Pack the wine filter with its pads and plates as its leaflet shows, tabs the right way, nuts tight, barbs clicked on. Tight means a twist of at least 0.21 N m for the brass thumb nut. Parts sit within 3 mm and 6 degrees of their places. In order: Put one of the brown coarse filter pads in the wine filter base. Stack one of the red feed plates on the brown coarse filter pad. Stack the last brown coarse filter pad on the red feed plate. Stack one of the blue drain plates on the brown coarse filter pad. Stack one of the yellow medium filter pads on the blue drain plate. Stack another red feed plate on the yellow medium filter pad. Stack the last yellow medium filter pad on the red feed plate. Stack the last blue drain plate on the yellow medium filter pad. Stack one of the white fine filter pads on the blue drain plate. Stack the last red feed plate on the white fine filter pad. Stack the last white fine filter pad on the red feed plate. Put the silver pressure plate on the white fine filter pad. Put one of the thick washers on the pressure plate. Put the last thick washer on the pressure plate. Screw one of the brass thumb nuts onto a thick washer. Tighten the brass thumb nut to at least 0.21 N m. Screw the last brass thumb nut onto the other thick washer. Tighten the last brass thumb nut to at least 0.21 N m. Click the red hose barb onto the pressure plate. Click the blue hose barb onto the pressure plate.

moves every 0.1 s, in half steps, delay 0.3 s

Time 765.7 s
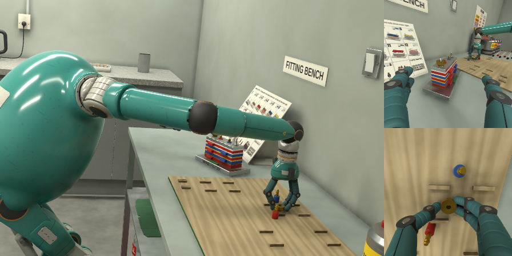C514 R584637597500600500596500528024t500478646i512520647m488520647e515568569 L510612722584509446446500416126t500575645i512426647m488426647e394594784

Ri500493498m500493498
hold
hold
R500494500
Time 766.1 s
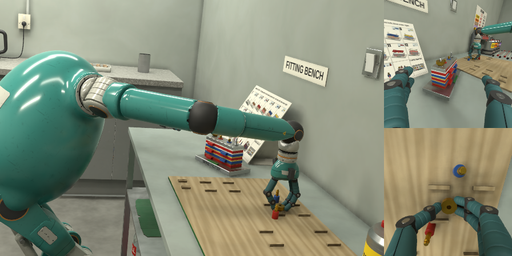C514 R584637597500600500596500528021t500480645i512519646m488519646e515568569 L510612722584509446446500416126t500575645i512426647m488426647e394594784

R499488502
R500478500
R500472500
R500468500
R502466501
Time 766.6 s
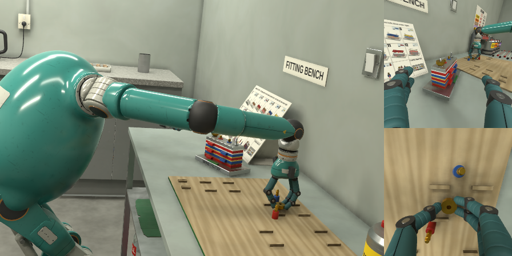C514 R584636597500600500596500528021t500480645i512519646m488519646e515568569 L510612722584509446446500416126t500575645i512426647m488426647e394594784

R502462501
R500462500
R497464507499498502500
R496468516499496502500
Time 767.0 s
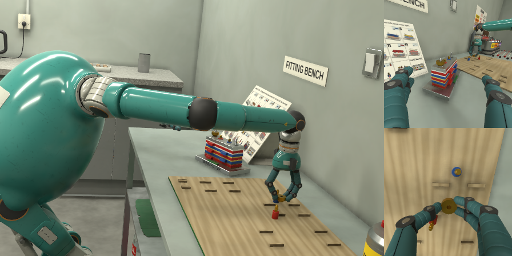C514 R584629597500600500596500528021t500480645i512519646m488519646e515566569 L510612722584509446446500416126t500575645i512426647m488426647e394594784

R492474527500492500500
R488478536500488500500
R486480548500486500500e505488510
R482480557500484500500
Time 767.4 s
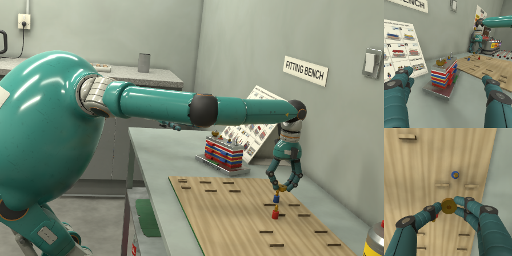C514 R583621600500600500595500530021t500480645i512519646m488519646e515563570 L510612722584509446446500416126t500575645i512426647m488426647e394594784

R479480565500482500500
R478480569499480502500
R478476573499478502500
R478474573500478500500
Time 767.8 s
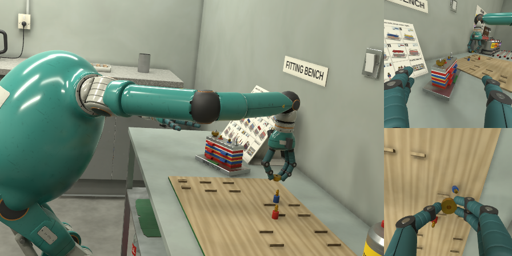C514 R580617611500600500592500540021t500480645i512519646m488519646e516561571 L510612722584509446446500416126t500575645i512426647m488426647e394594784

R476472572500480500500
R478468569500480500500
R479466565500480500500
R481466566500480500500
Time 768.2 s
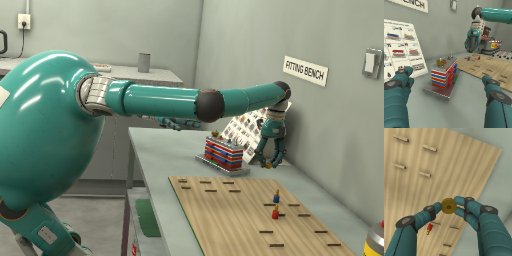C514 R575612626500600500584500554021t500480645i512519646m488519646e518561577 L510612722584509446446500416126t500575645i512426647m488426647e394594784

R480466569500480500500e511486543
R478466569500480500500
R478468569502480501500
R478474569502480501500
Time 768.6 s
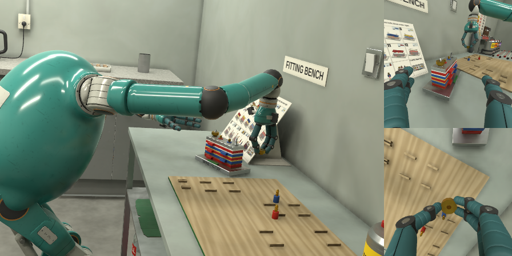C514 R570605640500600499575501566021t500480645i512519646m488519646e521560585 L510612722584509446446500416126t500575645i512426647m488426647e394594784

R477482570500480500500
R474486572500480500500
R476488572500478500500
R477490570500478500500
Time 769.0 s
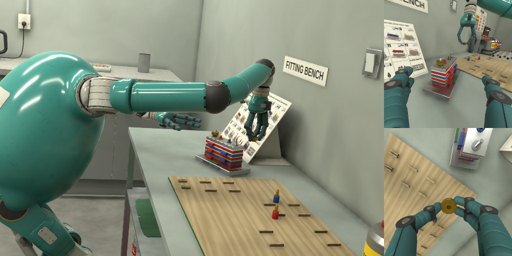C514 R566598656500600500564500577021t500480645i512519646m488519646e523558595 L510612722584509446446500416126t500575645i512426647m488426647e394594784

R478492567500480500500
R480492563500482500500
R483494556500484500500e496490548
R486496548500486500500
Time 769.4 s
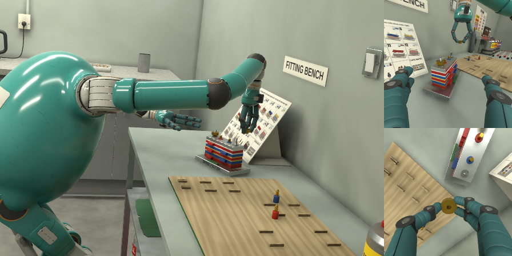C514 R560596671500600500551500586021t500480645i512519646m488519646e524558607 L510612722584509446446500416126t500575645i512426647m488426647e394594784

R489500539
R493504529
R497506520
R497506514
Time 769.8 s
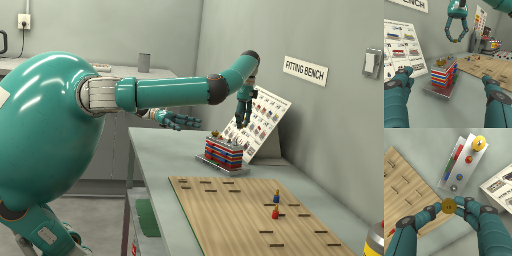C514 R557595682500600499541501591021t500480645i512519646m488519646e523556618 L510612722584509446446500416126t500575645i512426647m488426647e394595784

hold
hold
hold
hold
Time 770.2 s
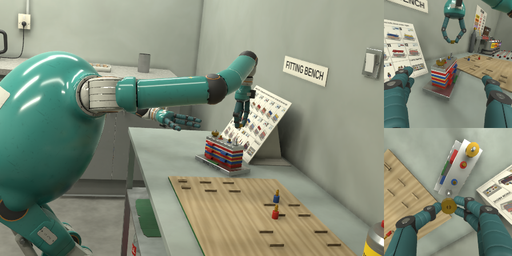C514 R556596687500600499541501591021t500480645i512519646m488519646e523557623 L510612722584509446446500416126t500575645i512426647m488426647e394594784

hold
R500502500
R500506500503500499500
R499512502
R499516502500500500500
R499518502
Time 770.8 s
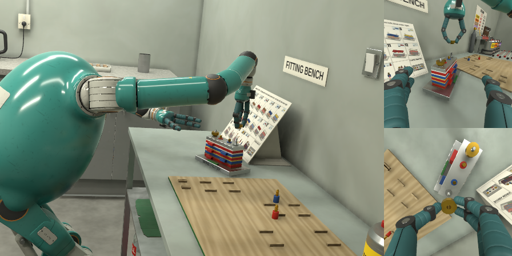C514 R556597687500600500541500591021t500480645i512519646m488519646e523557623 L510612722584509446446500416126t500575645i512426647m488426647e394594784

R497520501
R498522499
R498522499
R500518500
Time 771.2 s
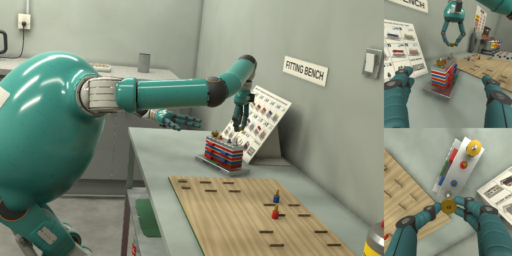C514 R556600687500600500541500591021t500480645i512519646m488519646e523559622 L510612722584509446446500416126t500575645i512426647m488426647e394594784

R500512500
R500508500
R500506500
hold
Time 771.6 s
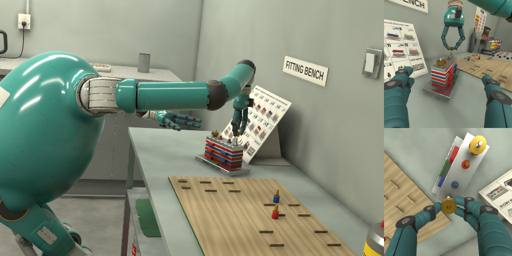C514 R556604687500600500541500591021t500480645i512519646m488519646e524561621 L510612722584509446446500416126t500575645i512426647m488426647e394594784

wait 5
R500500500
R500502500
R500504500
hold
R500502500
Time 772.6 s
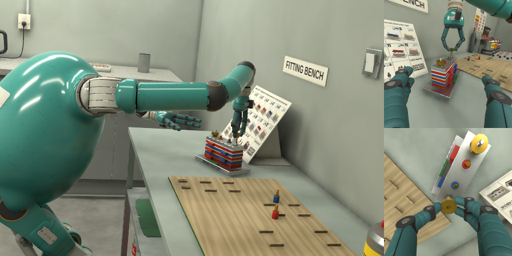C514 R555605687500600500541500591021t500480645i512519646m488519646e524562621 L510612722584509446446500416126t500575645i512426647m488426647e394594784

R500502500
R501504498
hold
R500502500
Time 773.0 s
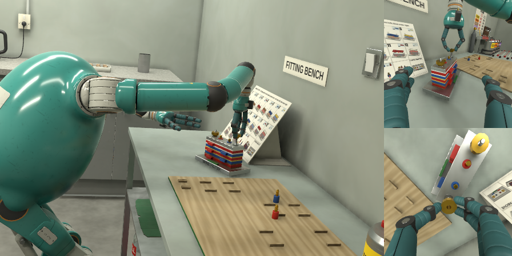C514 R555606687500600500541500591021t500480645i512519646m488519646e524562621 L510612722584509446446500416126t500575645i512426647m488426647e394594784

R500504500
R500506500
R500508500t500507498m500492497
R500508500
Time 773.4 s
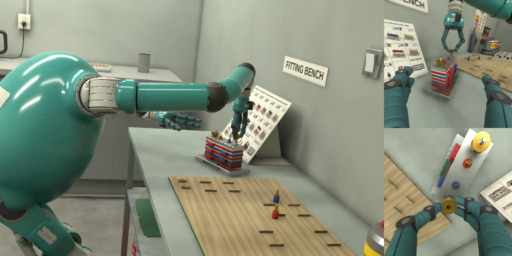C514 R556607687500600500541500591021t500480645i512519646m488519646e524563620 L510612722584509446446500416126t500575645i512426647m488426647e394594784

R500508500
R500506500
R500506500
R500506500
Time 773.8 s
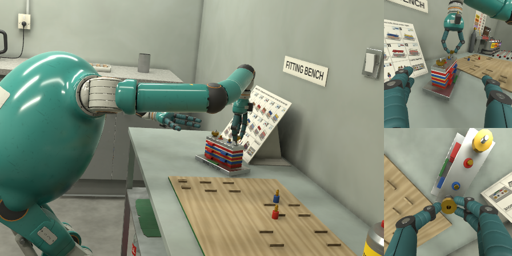C514 R556608687500600500541500591021t500480645i512519646m488518646e524564620 L510612722584509446446500416126t500575645i512426647m488426647e394594784

R500506500
hold
R500502500
R500502500
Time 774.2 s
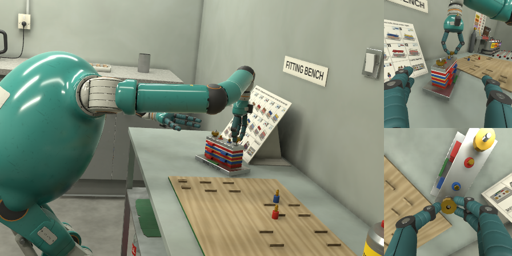C514 R556610687500600500541500591021t500480645i512518646m488518646e524564620 L510612722584509446446500416126t500575645i512426647m488426647e394594784

R498504499
R498504499
R498504499
R498504499
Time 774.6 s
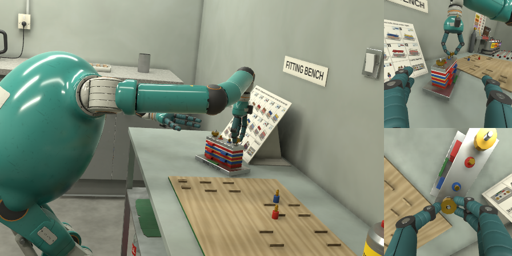C514 R556611687500600500541500591021t500480645i512518646m488518646e524565620 L510612722584509446446500416126t500575645i512426647m488426647e394594784

R498498499
hold
hold
hold
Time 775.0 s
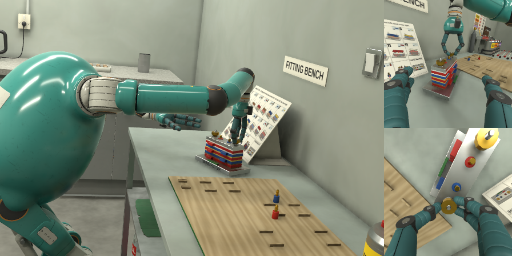C514 R556611687500600500541500591021t500480645i512518646m488518646e524565620 L510612722584509446446500416126t500575645i512426647m488426647e394594784

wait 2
R498500499500504500500
R498500499500514500500
R498502499500526500500
R498504499500534500500
R498504499500536500500
R498504499499538502500
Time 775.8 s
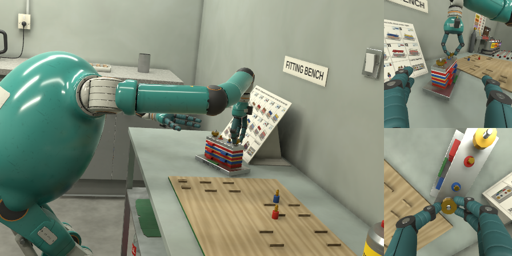C514 R556611687500600500545500589021t500480645i512518646m488518646e524565620 L510612722584509446446500416126t500575645i512426647m488426647e394594784

R498502499499548502500
R497502501500564500500
R497504501500578500500
R497504501500584500500
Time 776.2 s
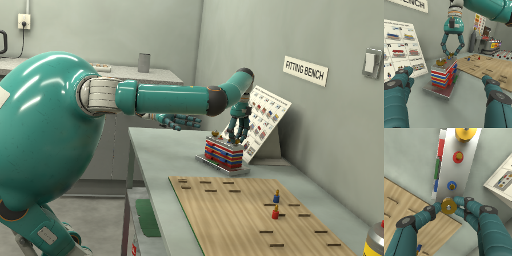C514 R556611687500600500566500575021t500480645i512518646m488518646e524566620 L510612722584509446446500416126t500575645i512426647m488426647e394594784

R497502501499584502500
R497502501499584502500
R499502502500584500500
R499502502500584500500
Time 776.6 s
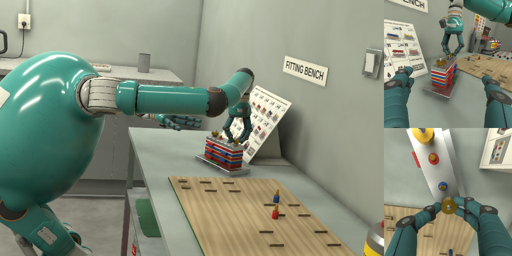C514 R555612687501600500595499530021t500480645i512518646m488518646e524567620 L510612722584509446446500416126t500575645i512426647m488426647e394594784

R497502501500568500500t500508497m500493498
R497502501500536500500
hold
hold
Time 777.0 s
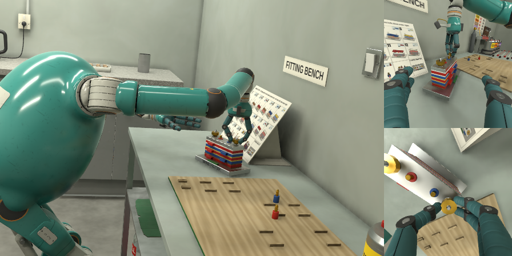C514 R555611687500600500595500469021t500480645i512518646m488518646e524568621 L510612722584509446446500416126t500575645i512426647m488426647e394594784

Rt500506498i500495498m500494498
Rt500502499i500498499m500498499
Rt500499500i500501500m500501500
R500502500t500498500i500502500m500502500
R500502500t500497500i500503500m500503500
Rt500496500i500503500m500504500
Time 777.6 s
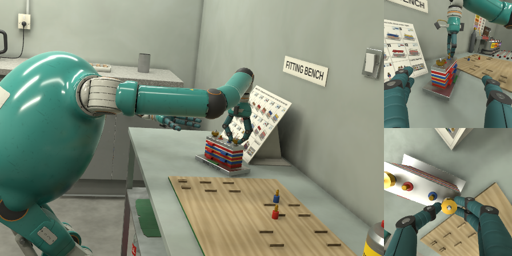C514 R555612687500600500589500454022t500480645i512520646m488519646e524568621 L510612722584509446446500416126t500575645i512426647m488426647e394594784

Ri500503500m500503500
Rt500497500m500502500
R500500500500494500500i500502500m500502500
R500500500500460500500
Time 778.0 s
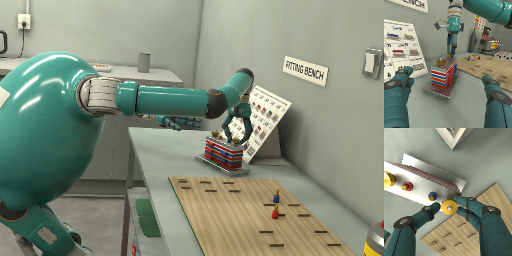C514 R555612687500600500589500454029t500476645i512523646m488523646e524568621 L510612722584509446446500416126t500575645i512426647m488426647e394594784

R501500498500418500500t500499501
R501500498500396500500e500492496
R501500498500392500500
R501498498500392500500
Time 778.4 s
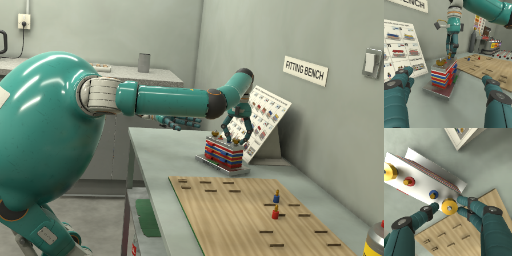C514 R555612687500600500596500474034t500474645i512525646m488525646e524568621 L510612722584509446446500416126t500575645i512426647m488426647e394594784

R499502497500390500500
R501500498500390500500
R501500498500396500500e501492498
R500500500500432500500
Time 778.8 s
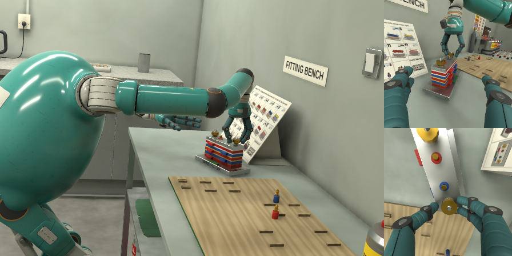C514 R555612687500600500586500551035t500474646i512525646m488525646e524567620 L510612722584509446446500416126t500575645i512426647m488426647e394594784

R500500500500472500500
hold
Rt500504500i500498501m500498501
Rt500506500i500496501m500496501
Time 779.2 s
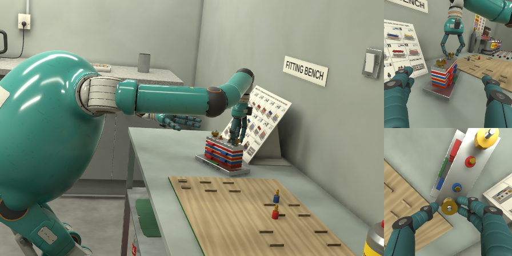C514 R555612687500600500541500591035t500474646i512525646m488525646e524566620 L510612722584509446446500416126t500575645i512426647m488426647e394594784

Ri500496500m500496500
Rt500505500i500494500m500494500
Rt500502499i500498499m500498499
Rt500504498i500497499m500496499
